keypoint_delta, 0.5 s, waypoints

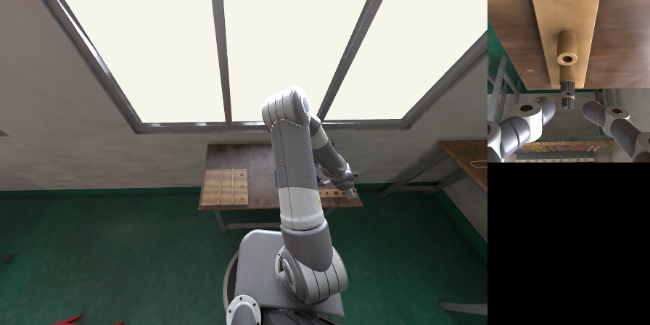R 548 763 398, 64 76 3, 2 -5 100, 28, tips 0 -26 176, 30 124 158, 0 25 178, -30 124 157. Base. Camera 1595, 0 81 59, 100 0 0

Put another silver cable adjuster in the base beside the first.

R499522499501499503500500494t500501500i500501499m500499500r500500500 B500500500
